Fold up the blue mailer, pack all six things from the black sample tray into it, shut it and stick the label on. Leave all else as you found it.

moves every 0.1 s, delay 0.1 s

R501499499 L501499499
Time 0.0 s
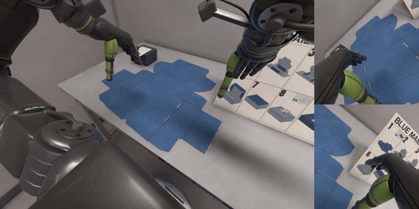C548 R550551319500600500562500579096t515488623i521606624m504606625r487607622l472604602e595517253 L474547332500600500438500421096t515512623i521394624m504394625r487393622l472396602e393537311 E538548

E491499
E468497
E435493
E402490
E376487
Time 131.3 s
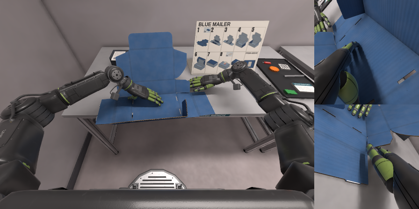C552 R564626370485599503403484520030t555604574i526644596m505653602r482645597l460623585e602578293 L478624348497600503400496502096t481528606i527359599m506345599r483355597l461375584e400575300 E500552

R498488482499502497500i501500500
R496489482499502497500i501499501
R494489482499502498500
R494490481499502498500
R495491481499501498500i502499500
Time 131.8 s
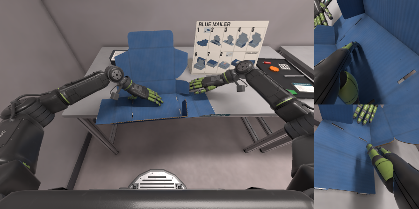C552 R563620361490599503404490524029t555604574i526643597m505653602r482645597l460623585e610577287 L478624348497600502400496502096t481528606i527359599m506345599r483355597l461375584e400575300 E500552

R496491481499500498500
R497490482499499497500i502500499
R495490483499499497500
R489489487499500497500i502502499
R484489491499500497500i501502499
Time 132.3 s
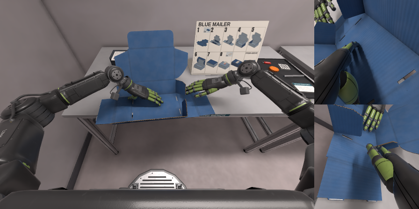C552 R560615351496600501403496525029t555604574i528642597m505653602r482645597l460623585e616573280 L478624348496600503400496502096t481528606i527359599m506345599r483355597l461375584e400575300 E500552

R481490494499500496500
R480491496499500496500e496494508
R480493497499502497500
R479494498499504497500i499500500m500501500
R478496498499503497500
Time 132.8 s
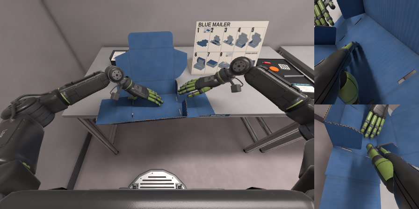C552 R551612349502600499404502527029t555604574i528644597m504652603r482645597l460623585e614572283 L478624348497600502400496502096t481528606i527359599m506345599r483355597l461375584e400575300 E500552

R479498498500501497500m500501499
R481501498500497497500
R482503498499494497500m500497503
R484505501499494498500m501502496
R486505504500496499500m501504494
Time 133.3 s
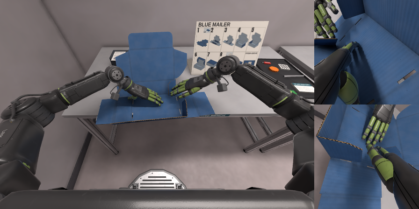C552 R541612348508600498403508524027t555604574i527644597m504649608r482645597l460623585e609572289 L478624348497600503400496502096t481528606i527359599m506345599r483355597l461375584e400575300 E500552

R489504505m501506492
R492504505500499500500m500504495r500501500
R495502503m500499500
hold
hold
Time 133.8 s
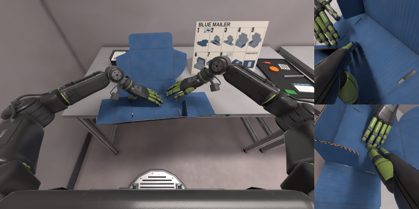C552 R536614350508600498403508521027t555604574i527644597m505648608r482645597l460623585e605574293 L478624348497600503400496502096t481528606i527359599m506345599r483355597l461375584e400575300 E500552

Rm500505494
hold
hold
R498502501r500501499
R495504502
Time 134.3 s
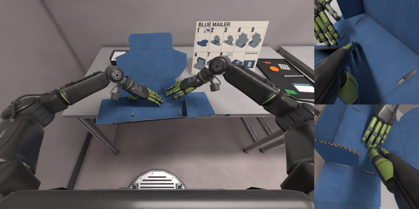C552 R536614350508600498403508521028t555604574i527644597m505650606r483645597l460623585e605574293 L478624348497600503400496502096t481527606i527359599m506345599r483355597l461375584e400575300 E500552

R494506503r499501499
R494506504
R495505505
R496504505r500499501
R498503503r500498501
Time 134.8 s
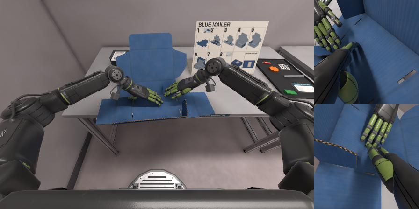C552 R534617353508600498403508521028t555604574i527644597m505650606r482647596l460623585e602575295 L478624348497600503400496502096t481527606i527359599m506345599r483355597l461375584e400575300 E500552

R499501501r500499501
Rr500499500
Rr500499501
hold
Rr500498502
R500499499
R501497496
R504494492r499498501
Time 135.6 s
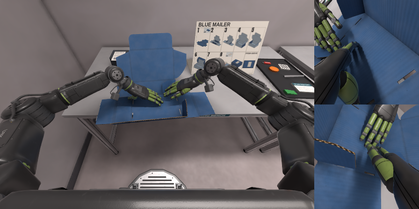C552 R533618353508600498403508521028t555604574i527644597m505650606r483644598l460623585e602576295 L478624348497600503400496502096t481527606i527359599m506345599r483355597l461375584e400575300 E500552

R509490490500501500500
R514487491500502500500r499499501
R519488495500504502500r500501500
R524490499501505504500
R527496500501502506500r500502499e518496482
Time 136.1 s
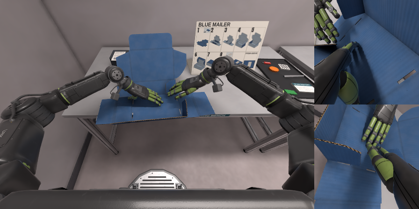C552 R539613349507600499403507524028t555604574i527644597m505650606r482642599l460623585e608573291 L478624348497600503400496502096t481527606i527359599m506345599r483355597l461375584e400575300 E500552

R528501501501498507500r500502498
R528505503501496507500
R525506506501496508500
R518501509499497509500
R510495511496499510500
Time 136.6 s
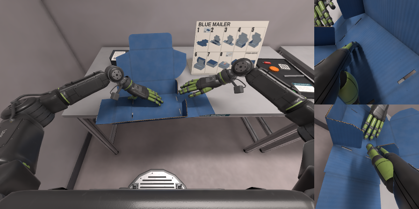C552 R554613351493600501403493522028t555604574i527644597m505650606r482645597l460623585e615574282 L478624348497600503400496502096t481527606i527359599m506345600r483355597l461375584e400575300 E500552

R505491510495499510500m499499500
R504490508495499510500m499503496
R500488504494500510500
R496488500493501509500
R492488500493501509500
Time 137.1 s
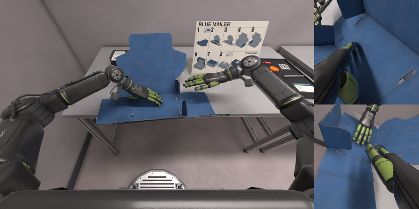C552 R557609355474596492405476521028t555604574i527644597m504649607r482645597l460623585e611575286 L478624348497600503400496502096t481527606i527359599m506345600r483355597l461375584e400575300 E500552

R489490500493501509500
R486493499493501509500
R482496498494501508500
R477498499494502507500
R474500500495502505500e493505505
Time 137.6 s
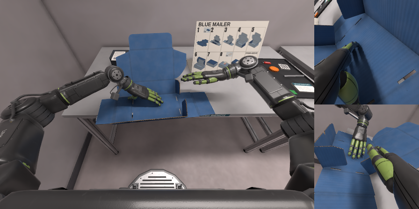C552 R550604354458589481411463527028t555604574i527644597m504650606r482645597l460623585e608578288 L478624348497600503400497502096t481527606i527359599m506345600r483355597l461375584e400575300 E500552

R472500499496501504500
R472499498496501504500
R473499498496501504500
R476500498497501503500
R480501498498501502500
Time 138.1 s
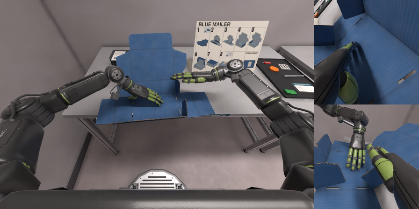C552 R533604353449582474415458533028t555604574i527644597m504650606r482645597l460623585e603582291 L478624348497600503400497502096t481527606i527359599m506345600r483355597l461375584e400575300 E500552

R485500499499501502500
R492500499
R497499499
hold
hold
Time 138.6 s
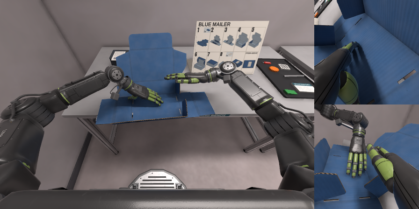C552 R528604353447581473417457534028t555604574i527644597m504650606r482645597l460623585e601583292 L478624348497600503400496502096t481527606i527359599m506345600r483355597l461375584e400575300 E500552

R500502500
R500504499
R500506497
R500506495
R501505493
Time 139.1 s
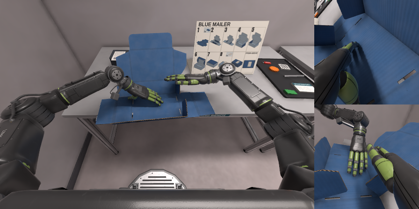C552 R528607352447581473417457534028t555604574i527644597m504650606r482645597l460623585e602584291 L478624348497600503400497502096t481527606i527359599m506345600r483355597l461375584e400575300 E500552

R501503490e507499494
R500501489
R500500489
R501500489
R502500489
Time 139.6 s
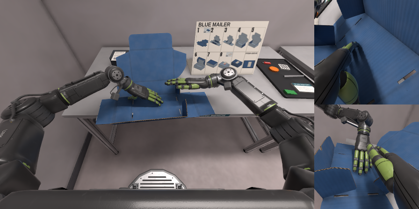C552 R529608347447581473417457534028t555604574i527644597m504650606r482645597l460623585e605585287 L478624348497600503400496502096t481527606i527359599m506345600r483355597l461375584e400575300 E500552

R502500489l500499501
R501501490
R501502490l500500501
R501502490l501499501
R501502492l501500501
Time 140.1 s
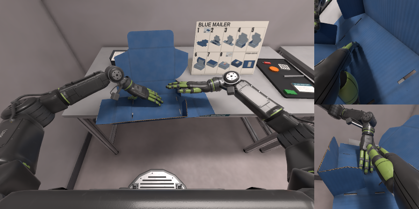C552 R530609341447581473417457534028t555604574i527644597m504650606r482645597l460623585e609585283 L478624348497600503400496502096t481527606i527359599m506345600r483355597l461375584e400575300 E500552

R500502495
R499501498
Rl499499501
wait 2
Rl498500499
hold
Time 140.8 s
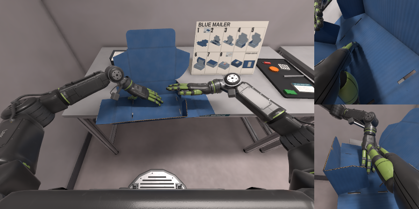C552 R530609339447581474417457534028t555604574i527644597m504650606r482645597l461623585e610585281 L478624348497600503400496502096t481527606i527359599m506345600r483355597l461375584e400575300 E500552

Rl499500500
R500500500
hold
R499501498
R499502496
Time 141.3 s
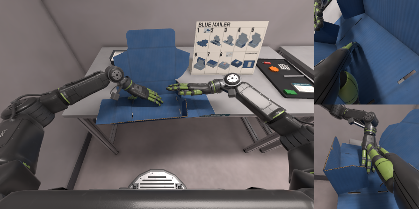C552 R530610339447581474417457534028t555604574i527644597m504650606r482645597l460624584e610585281 L478624348497600503400496502096t481527606i527359599m506345600r483355597l461375584e400575300 E500552

R500502495
R500503494
R500504494l500499501
R499504494
R500504494l499498502
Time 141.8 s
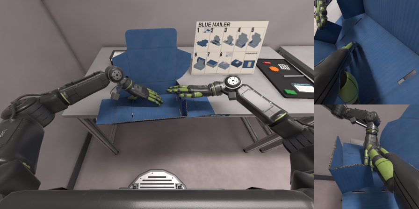C552 R530611336447581474417457534028t555604574i527644597m504650606r482645597l460624584e612586278 L478624348497600503400496502096t481527606i527359599m506345600r483355597l461375584e400575300 E500552

R500504494
R500504495l499498502
R500503496
hold
R500501500
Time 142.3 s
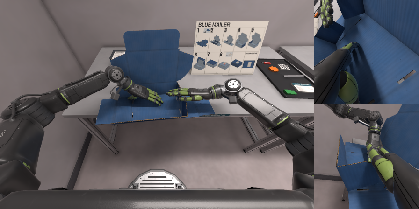C552 R530613334447581474417456534028t555604574i527644597m504650606r482645597l460622586e613586276 L478624348497600503400496502096t481527606i527359599m506345600r483355597l461375584e400575300 E500552

hold
Rm500499500
Rm500503496
hold
Rl499500500
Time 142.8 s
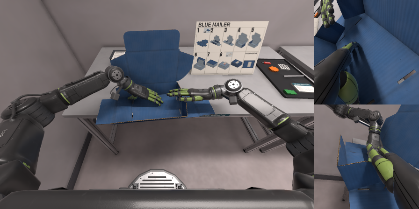C552 R531613334447581474417456534027t555604574i527644597m504648608r482645597l460622586e613586276 L478624348497600503400496502096t481527606i527359599m506345600r483355597l461375584e400575300 E500552

hold
Lt503498503i500499500m498502502r500500501l500499499
Rl498500500 Lt520490513
Lt557469520m498502502
Lt585440511i500499499m499501502r500500499l499500500
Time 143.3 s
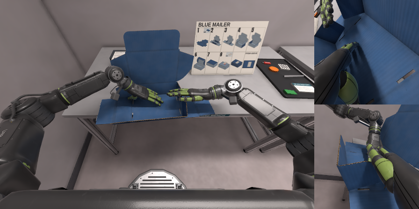C552 R531613334447581474417456534028t555604574i527644597m504650606r482645597l460623584e613586276 L478624348496600503400496502096t483527607i527357598m505344598r483354597l461375583e400575300 E500552

Rl499499501 Lt591409491r499499498
Lt563383467m500502502
Rl501499501 Lt519385457r500499498l499501501
Lt460427468m501503504r501504504
Rl501500500 Lt474473485r500501501l500501501
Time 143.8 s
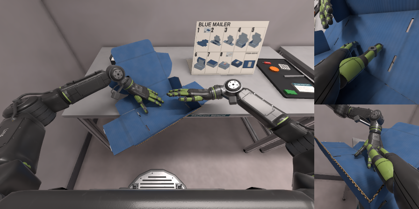C552 R531613334447581473417457534028t555604574i527644597m504650606r482645597l459622586e613586276 L478625347496600501400496503048t573411583i527355595m504342595r482354597l460375583e401574301 E500552

L498507496t489492496m501504506r501504504
R500499499 L496501495499498503500t501500500i500502502m501505507r500501500l499501501
L500499500500500500500t503501501m501506508r501505504l499501501
Lt502501501m501508510r501500498l499502502
Lt501501500m500507508r500499496l500501501
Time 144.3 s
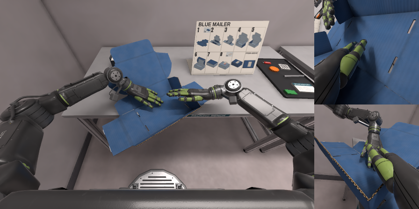C552 R531613333447581473417457534028t555604574i527644597m504650606r482645597l460622585e613586276 L478625347500600502400500502030t556396574i527357597m505345600r483358601l460376584e399576299 E500552

Lt498499500
Lt501500500i500499499m500507507r499499496
R501498500 Lt500500499m499506506r499499499
R504494502502499499500 Lt501500500m499505505r500499500
R509489504504499497500 Lt499499500m499506506r500499501
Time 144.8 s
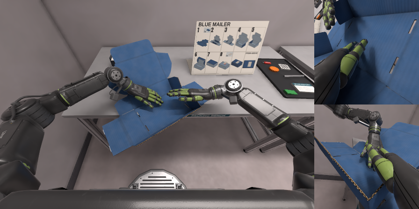C552 R531613333447581473416457534028t555604574i527644597m504650606r482645597l460622585e613586276 L478625347500600502400500502030t557397574i527356597m505346601r482356596l460377585e400576299 E500552

R515486506505498496500 Lt499500500r500500501
R519484509506498495500
R523486514507499494500
R526488517508500493500 Lm499506507
R526493519508501493500
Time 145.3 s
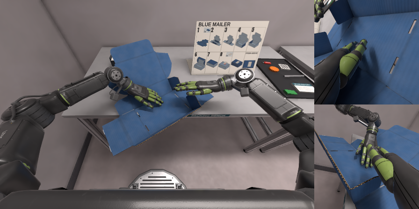C552 R542606340456588481412461527028t555604574i527644597m504650606r482645597l460622585e615581277 L478625347499600502400499502030t556397574i527356597m505346601r482355598l460377585e400576299 E500552

R526497518507500493500 Lt500499500m498507507
R525499516507500493500
R525500516507500492500
R525505516506500492500
R525509516506500491500e499493506 Lm498507508
